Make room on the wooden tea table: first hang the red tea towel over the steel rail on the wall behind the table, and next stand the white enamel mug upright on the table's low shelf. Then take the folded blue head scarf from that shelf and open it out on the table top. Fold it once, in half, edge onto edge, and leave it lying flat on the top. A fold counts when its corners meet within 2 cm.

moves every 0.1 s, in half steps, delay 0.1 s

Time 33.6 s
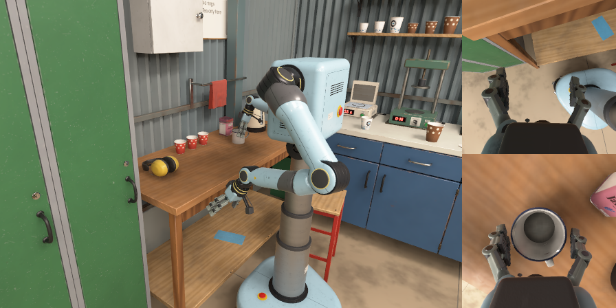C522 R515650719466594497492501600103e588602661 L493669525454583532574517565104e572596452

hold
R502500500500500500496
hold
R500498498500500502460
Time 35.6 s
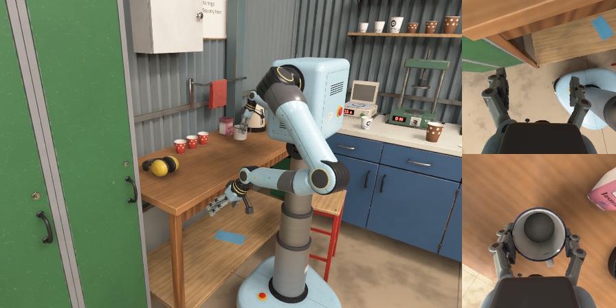C522 R519641713466594499496499600083e593604661 L493669525454583532574517565104e572596452

R549492418498520500500
R552498412498522500500
R553500408496524501500
R555500407496524501500
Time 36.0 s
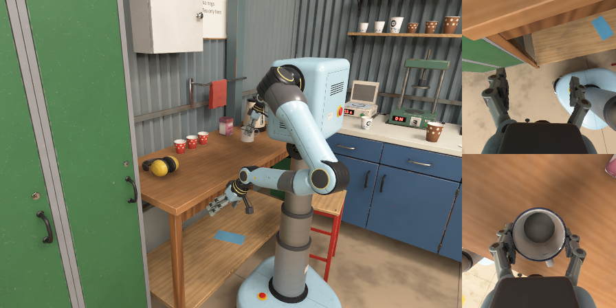C522 R530640696466594505513499599083e610612653 L493669525454583532574517565104e572596452

R556500409498524500500
R554502410498524500500
R553502408496524501500
R553502408496524499500
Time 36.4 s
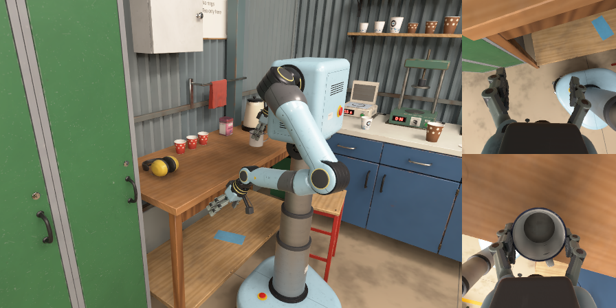C522 R542640676467594512531499595083e627615643 L493669525454583532574517565104e572596452

R554500410498524498500
R554500411498524500500
R554504411498524498500
R551514418493520491500
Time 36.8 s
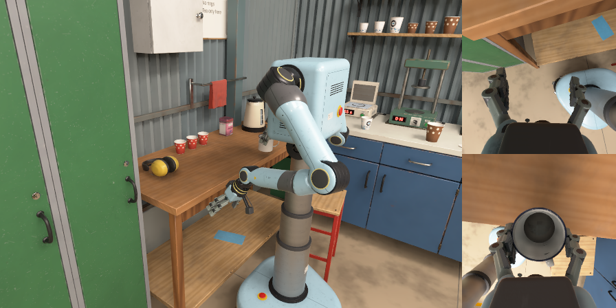C522 R553640657469594517548500588083e639618626 L493669525454583532574517565104e572596452

R544528429488518488500
R533550447495514497500
R523570462507510507500
R519584475509504509500
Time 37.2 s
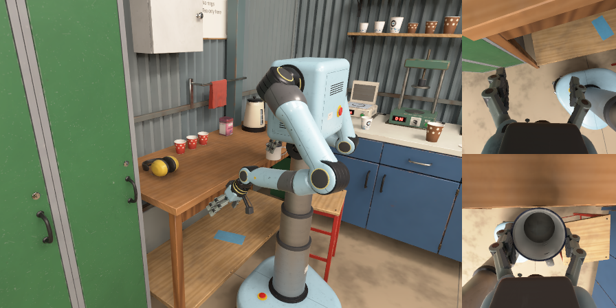C522 R562649643475595517558501581083e641620600 L493669525454583531574517565104e572596452

R516592482
R512590486502500500500
R508578489
R507554491
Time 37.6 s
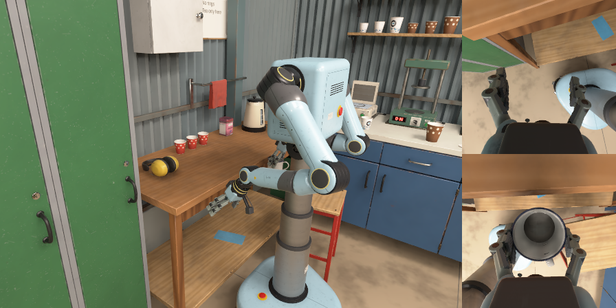C522 R565668639473594520559500581083e646615583 L493669525454583531574517565104e572596452

R505532493
R502514498
hold
R500500500
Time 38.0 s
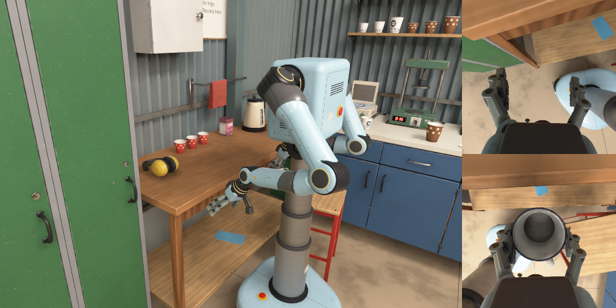C522 R566674638473594520559500581083e646614581 L493669525454583532574517565104e572596452

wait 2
R500502500 L500502500
R500508500e502510500 L500508500e498508498
R500514500e502518500 L500516500e497516496
R500520500e502524500 L500522500e498522498
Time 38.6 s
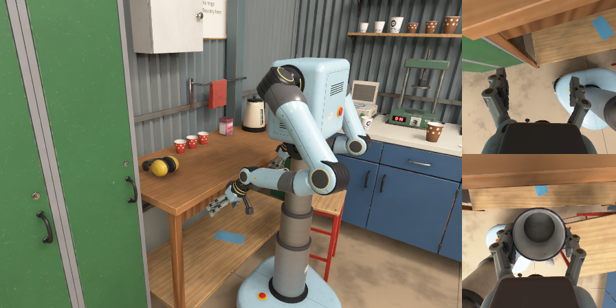C522 R566675638472594520559500581083e646615581 L493670525454583532574517565104e572597452

R500526500e500528500 L500528500e500526498
R500534500e500534500 L500534500e500532500
R500540500e500538500 L500540500e500536500
R500544500e500538500 L500544500e500540502
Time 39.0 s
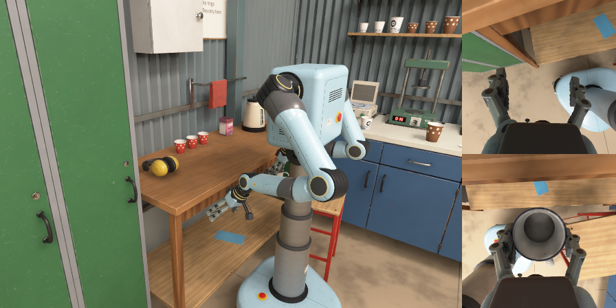C522 R566682638473594520559500581083e646621581 L493676525454583532574517565104e572603452

R500550500e500538500 L500550500e501540504
R500546500e500538500 L502548500e501540504
R500542498e500538500 L502544500e498538500
R500538498e500538500 L500540500e498538498
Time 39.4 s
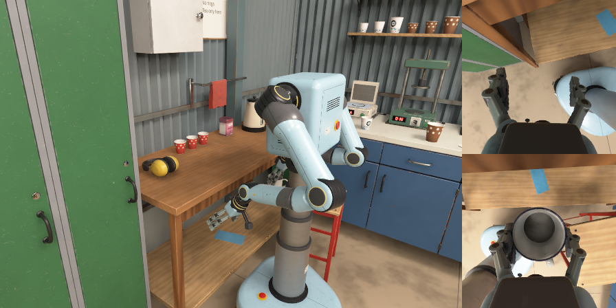C522 R566692638473594520559500581083e646629581 L493687525454583532574517565104e572612453

R500542500e500538500 L500540500e496538501
R500542500e500538502 L500542500e498538500
R502542500e500538502 L500542500e498538500
R502542500e500538502 L500542500e496538501
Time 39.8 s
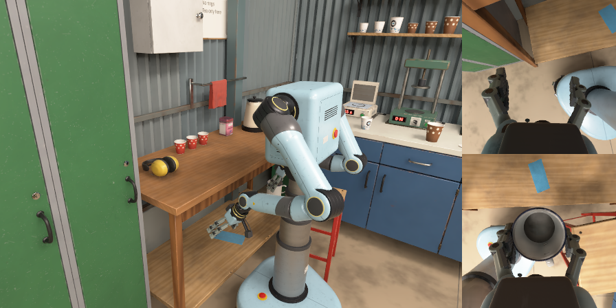C522 R566702638472594520559500581083e646638581 L493696524454583532574517565104e571620453

R500538500e500538500 L500540500e496536499
R500540500e500538500 L500540500e496536501
R500540500e500538500 L500540500e498536500
R500542500e500538502 L500542500e498538502
